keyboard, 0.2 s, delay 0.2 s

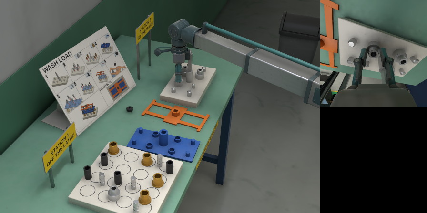R 80 1094 1718, 1 100 0, 2 0 100, 35. Base. Camera 1138, 0 59 81, 100 0 0

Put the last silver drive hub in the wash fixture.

> a11 r7 s32 e1
